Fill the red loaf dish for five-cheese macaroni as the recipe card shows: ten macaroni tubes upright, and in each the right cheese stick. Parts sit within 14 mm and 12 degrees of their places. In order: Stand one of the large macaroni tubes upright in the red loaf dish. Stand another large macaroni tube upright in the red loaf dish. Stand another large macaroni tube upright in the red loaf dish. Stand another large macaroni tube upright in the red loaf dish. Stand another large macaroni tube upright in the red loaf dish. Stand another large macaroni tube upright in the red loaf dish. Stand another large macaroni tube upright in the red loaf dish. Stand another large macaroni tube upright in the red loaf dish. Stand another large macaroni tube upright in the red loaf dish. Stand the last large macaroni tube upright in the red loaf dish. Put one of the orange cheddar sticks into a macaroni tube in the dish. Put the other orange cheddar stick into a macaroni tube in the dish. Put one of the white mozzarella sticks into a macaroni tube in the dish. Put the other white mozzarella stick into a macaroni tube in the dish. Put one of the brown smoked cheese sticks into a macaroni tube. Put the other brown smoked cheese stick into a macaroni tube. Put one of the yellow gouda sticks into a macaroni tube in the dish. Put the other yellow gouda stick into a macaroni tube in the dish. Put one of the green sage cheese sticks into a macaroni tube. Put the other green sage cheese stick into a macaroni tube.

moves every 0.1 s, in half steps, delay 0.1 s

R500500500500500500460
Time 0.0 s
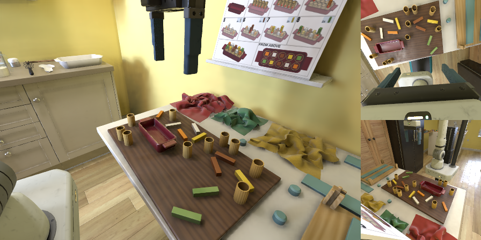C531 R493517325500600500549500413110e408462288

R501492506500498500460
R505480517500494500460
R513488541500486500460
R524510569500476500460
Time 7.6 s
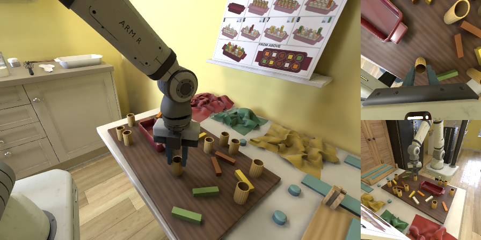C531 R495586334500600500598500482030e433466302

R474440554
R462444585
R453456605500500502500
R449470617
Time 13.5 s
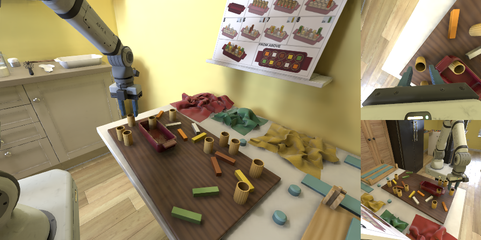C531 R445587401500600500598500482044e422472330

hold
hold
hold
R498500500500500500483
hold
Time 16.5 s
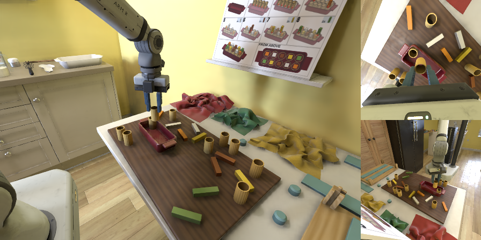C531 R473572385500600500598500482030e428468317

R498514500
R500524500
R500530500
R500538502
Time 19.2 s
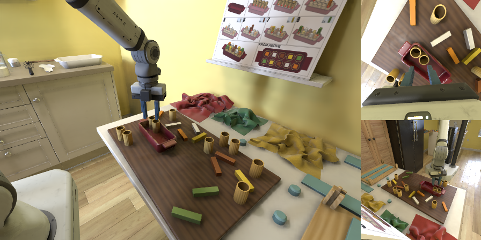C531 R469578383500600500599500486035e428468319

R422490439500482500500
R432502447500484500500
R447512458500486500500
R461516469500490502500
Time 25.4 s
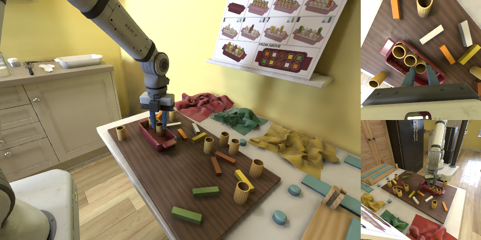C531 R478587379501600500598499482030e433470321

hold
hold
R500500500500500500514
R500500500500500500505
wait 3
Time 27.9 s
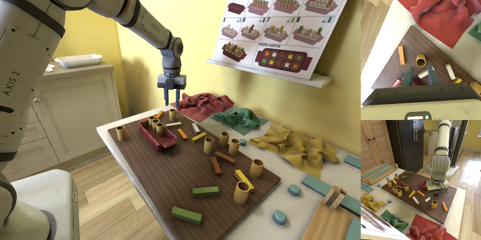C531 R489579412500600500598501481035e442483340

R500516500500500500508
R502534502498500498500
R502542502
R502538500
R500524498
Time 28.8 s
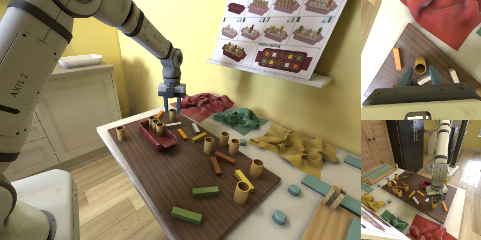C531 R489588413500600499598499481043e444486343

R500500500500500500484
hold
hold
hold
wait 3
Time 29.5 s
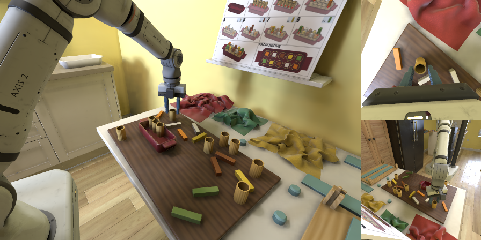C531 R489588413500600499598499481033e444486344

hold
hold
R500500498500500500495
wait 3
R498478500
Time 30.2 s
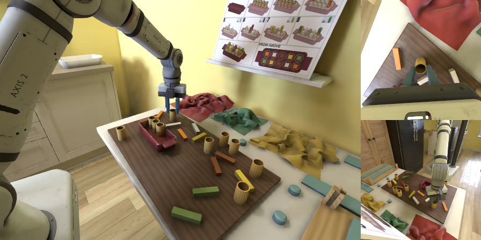C531 R489588412500600500598499481030e444486343

R497454493
R493426468
R491414437
R485424402
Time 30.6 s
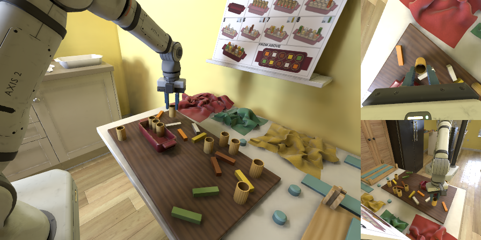C531 R489581410501600500598499481030e442482340

R479446380500498502500
R480472376
R480488387
R484504408
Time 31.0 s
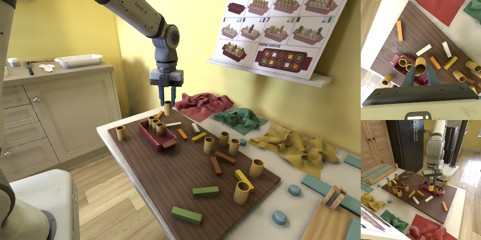C531 R485568388500600500598500482030e433471321

R489514427
R492518454
R496518475500500500500
R497510491
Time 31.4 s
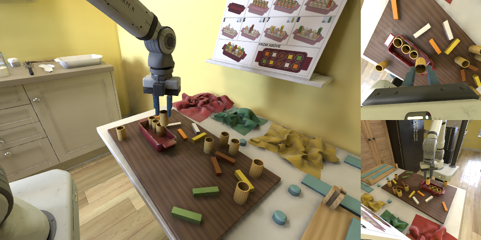C531 R483570373500600500598500482030e429467312

hold
hold
hold
hold
R500506500
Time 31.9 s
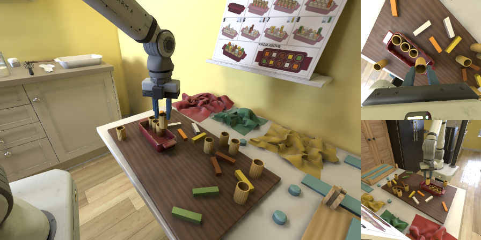C531 R482572372500600500598500482030e429466311

R498514502500502500500
R498524502
R500530500
R502538500
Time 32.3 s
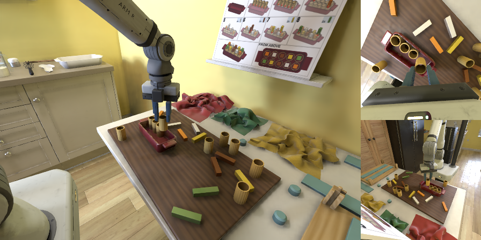C531 R482575372500600500598500481030e429467312

R501542504
R501542506
R499536504
R500526502
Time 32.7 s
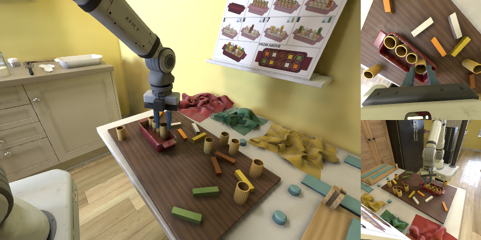C531 R482584373500600500598500481030e433469317

R500516502
R500508500
hold
R500500500
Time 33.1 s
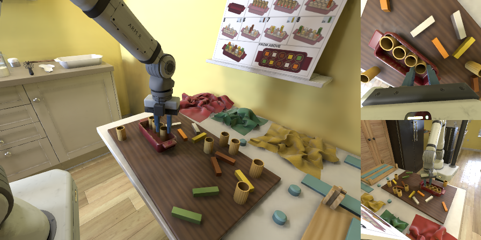C531 R482587373500600500598500481030e434470318

hold
hold
R500500500500500500514
R500500500500500500505
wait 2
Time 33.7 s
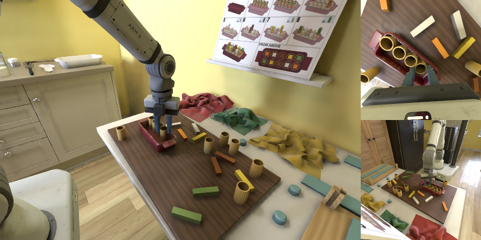C531 R482587373500600500598500481035e434470318

hold
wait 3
R498480500
R492462499
R465450500
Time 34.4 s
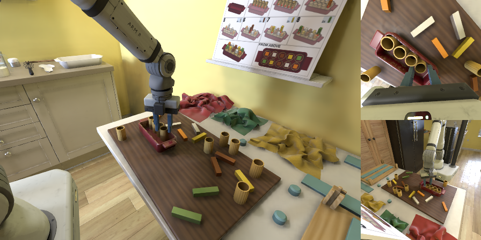C531 R482583373500600500598500481035e433469316

R433454502
R397464506
R377476506
R375492506
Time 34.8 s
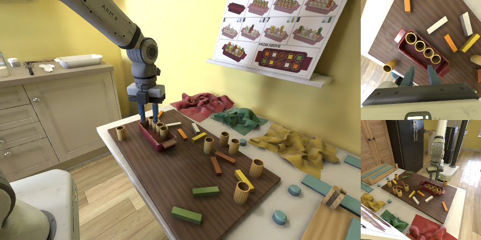C531 R467576374500600500598500481035e425466311

R387502504
R410512504
R430516504
R457518502
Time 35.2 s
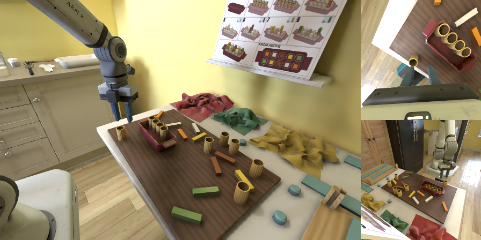C531 R446577375501600500598499481035e416463305

R478516500
R492510501
hold
hold
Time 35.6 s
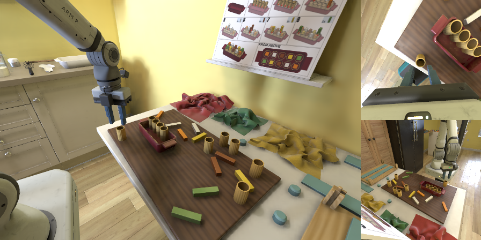C531 R441579375500600500598500481035e415463306

R500500500
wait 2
R502514502500498498508
R502530502
R502538502
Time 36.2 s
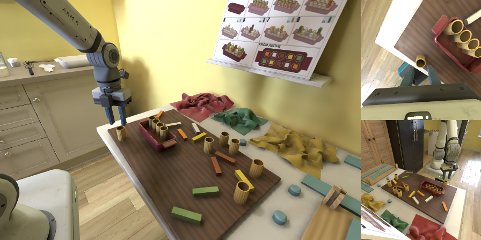C531 R442582376501600500598499482038e416464308

R500534500
R500524500
R500516500
R500508500
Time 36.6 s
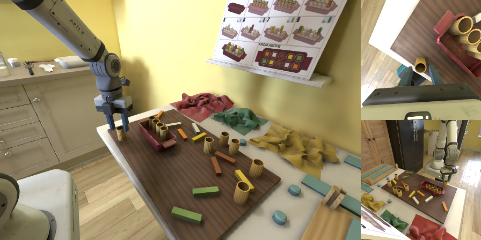C531 R442588376501600500598499482043e417465312

hold
R500500500
hold
hold
R500500500500500500484
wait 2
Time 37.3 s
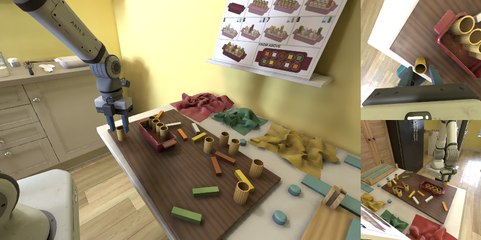C531 R442588376501600500598499482040e417465312

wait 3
R500500500500500500495
hold
hold
R500482500
R504462499
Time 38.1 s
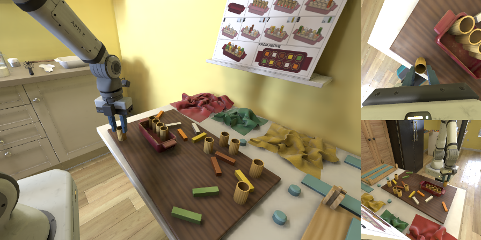C531 R442587376501600500598499482030e417465312

R523436494
R546424490
R578428484
R602444478
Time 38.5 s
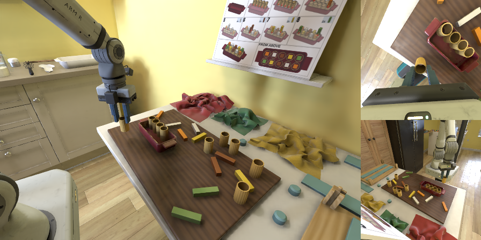C531 R448575374500600501598500482030e416463305

R616464474498502502500
R618480475
R610494477
R595502479
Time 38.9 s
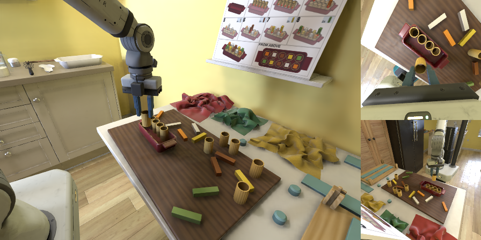C531 R473568369499600500598501481030e422464306

R576510483
R557516488
R536518492
R519514495
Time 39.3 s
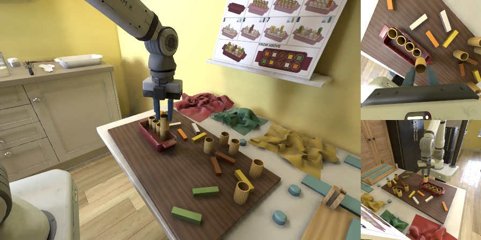C531 R485570366499600500598501481030e428466308

R506508499
hold
hold
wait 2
R500506498
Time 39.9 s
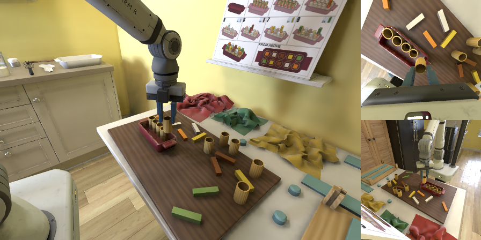C531 R487572366500600500598500481030e429466309

R500514498
R500524498
R500530500500500498500
R502536500
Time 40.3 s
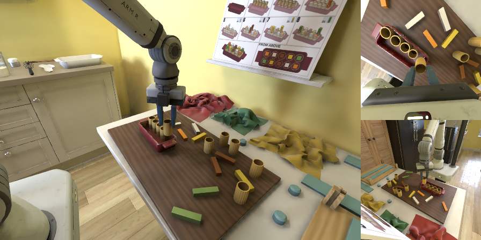C531 R487576366500600500598500481030e431467311

R502542500
R504542503
R504536503
R500524500
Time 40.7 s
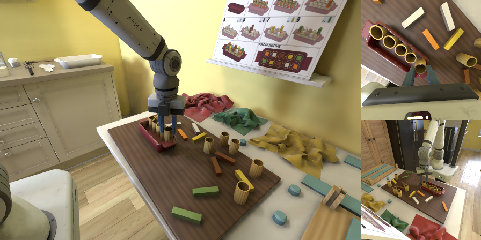C531 R487584366500600500598500481030e433468313

R500516500
R500508500
hold
hold
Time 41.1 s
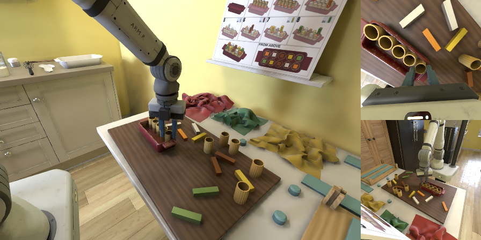C531 R487587366500600500598499481030e435469315

R500500500500500500515
R500500500500500500505
hold
hold
hold
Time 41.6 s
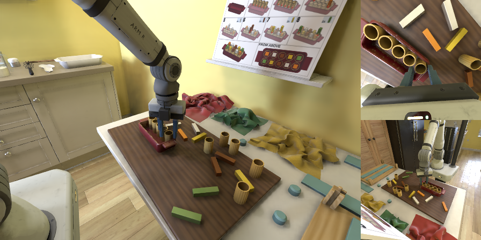C531 R487587366500600500598500481035e435469315

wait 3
R500482500
R504466499
R525450494
R553450487
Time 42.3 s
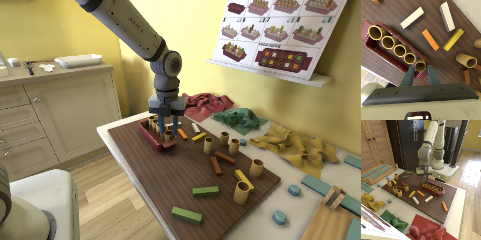C531 R488582366501600500598499482035e434468314

R587460481
R608474477500500502500
R610490477
R597502479
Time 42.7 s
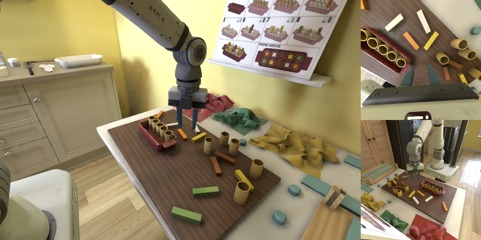C531 R506575362499600500598501481035e439470313

R576512483
R557516486
R536518492
R517514497
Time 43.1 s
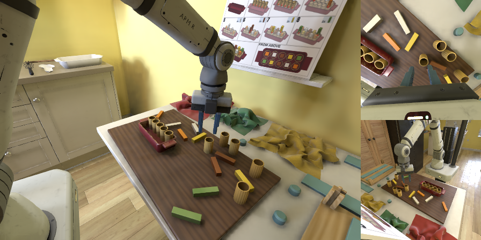C531 R520577359499600500598501482035e450475315

R506508499
hold
hold
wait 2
R500518498502500500508
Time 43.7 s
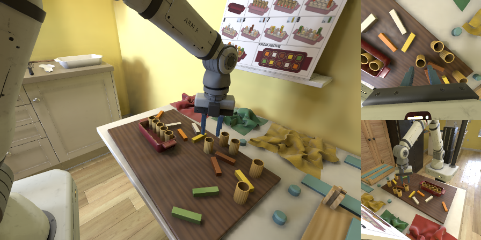C531 R522579358500600500598500481035e452476315

R500534498
R500542498
R498534500
R498524500500498498500
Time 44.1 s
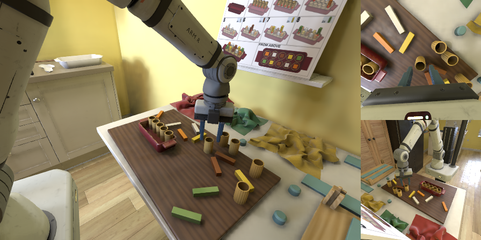C531 R522585358499600501598501481043e454477316

R500516500
hold
hold
hold
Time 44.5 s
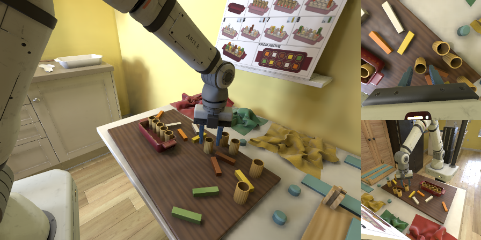C531 R522588358500600501598500482043e455478317

R500500498500502500484
hold
hold
hold
hold
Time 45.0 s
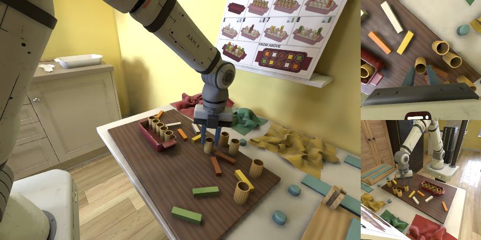C531 R522588358500600501598500481030e455478317

hold
R498480502500500500496
R493458503
R471436515
R442428526
R413434541
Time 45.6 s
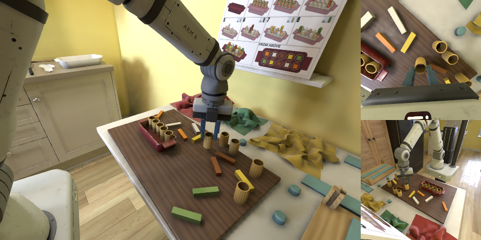C531 R520581359500600501598500481030e451475316

R393448552
R382466558500498502500
R380476560
R378486559500500502500
